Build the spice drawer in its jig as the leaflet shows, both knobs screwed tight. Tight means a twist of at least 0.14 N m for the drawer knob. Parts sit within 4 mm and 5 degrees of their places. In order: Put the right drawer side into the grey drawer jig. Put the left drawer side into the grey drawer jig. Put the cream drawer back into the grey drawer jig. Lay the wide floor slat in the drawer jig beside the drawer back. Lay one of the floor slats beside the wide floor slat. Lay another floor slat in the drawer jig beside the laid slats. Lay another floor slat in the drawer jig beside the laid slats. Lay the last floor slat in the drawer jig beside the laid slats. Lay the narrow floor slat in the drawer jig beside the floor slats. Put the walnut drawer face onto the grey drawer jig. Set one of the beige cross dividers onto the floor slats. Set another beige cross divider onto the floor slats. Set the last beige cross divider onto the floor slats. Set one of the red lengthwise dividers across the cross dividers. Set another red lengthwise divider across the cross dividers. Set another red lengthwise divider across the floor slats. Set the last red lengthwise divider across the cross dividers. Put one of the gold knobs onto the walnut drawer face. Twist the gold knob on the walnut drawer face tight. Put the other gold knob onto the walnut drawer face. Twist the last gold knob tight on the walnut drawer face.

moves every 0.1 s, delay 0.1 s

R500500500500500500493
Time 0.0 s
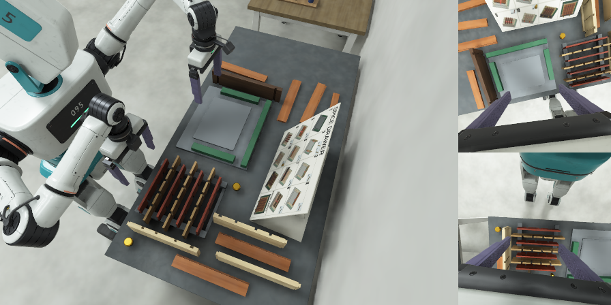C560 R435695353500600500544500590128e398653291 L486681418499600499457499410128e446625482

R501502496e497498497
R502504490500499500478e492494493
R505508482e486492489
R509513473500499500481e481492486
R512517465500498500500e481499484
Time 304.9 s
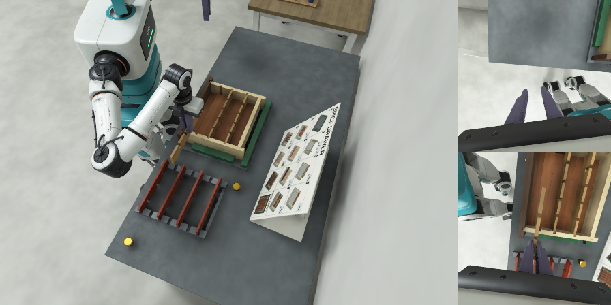C560 R469718403499600499593500464007e424673344 L478706550500600499487499401035e432650609

R522500546e553498524
R521500545e546490527 Le500500499
R520500542
R518500538e534493527
R516500533e526491523
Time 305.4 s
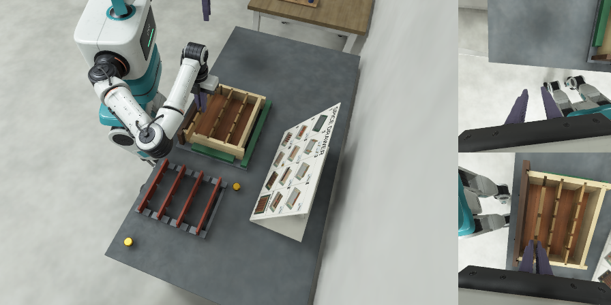C560 R480719428499600499593500464007e452670358 L478706550500600499487499401035e431650609

R514501527
R509508519
R505514510
R502513503
R500509501500500500500
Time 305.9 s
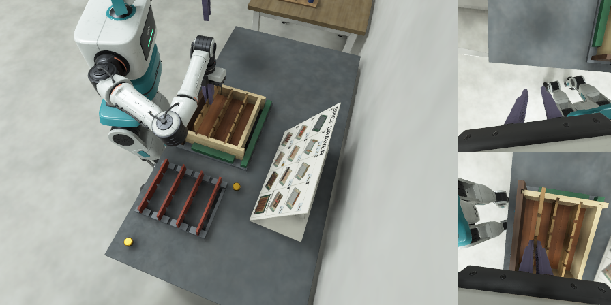C560 R486723438500600500593500464007e462669368 L478706550500600498487498401035e431650609

hold
hold
hold
R500500499
hold
hold
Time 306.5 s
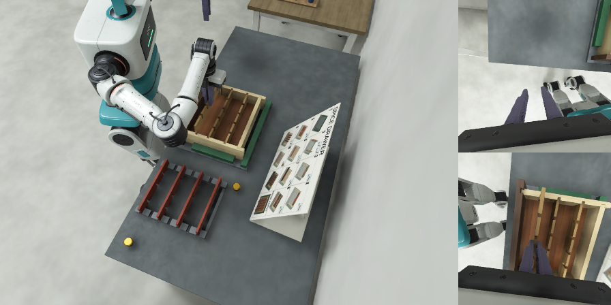C560 R486724438500600499593500464007e462670368 L478706550500600498487498401035e431650609

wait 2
R499501500
R499502499
hold
R500501499
R500502500
R500502500
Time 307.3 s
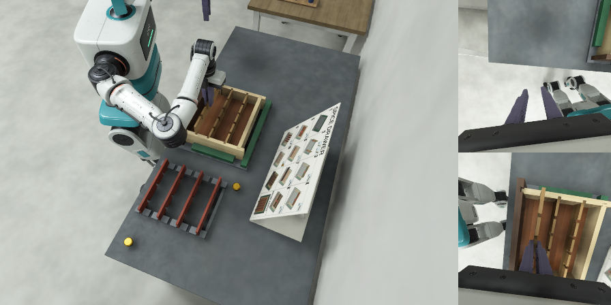C560 R485725438500600499593500464007e462671367 L478706550500600498487498401035e431650609

R500501500
R500501500
R500501500
R500501500
hold
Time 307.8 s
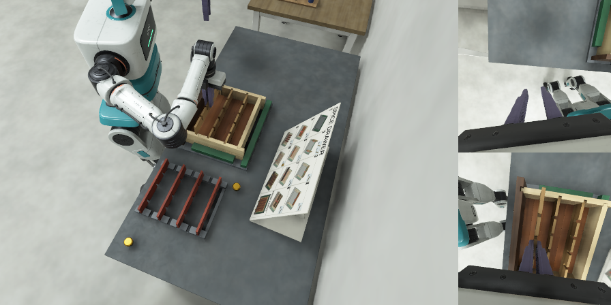C560 R485726438500600499593500464007e461671367 L478706550500600498487498401035e431650609

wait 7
R500501500
R500503501
R500505501
R500505501
R500505500
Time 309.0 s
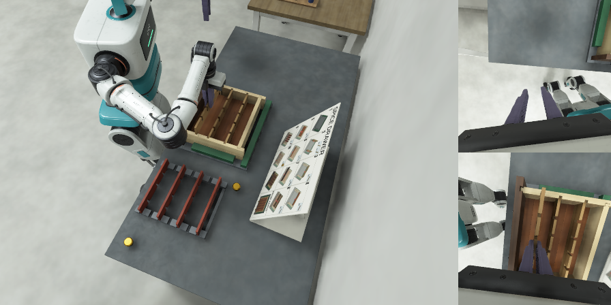C560 R485727438500600499593500464007e462672367 L478706550500600498487498401035e431650609

R499505500
R499505500
R499506501
R499506501500500500500
R499505501
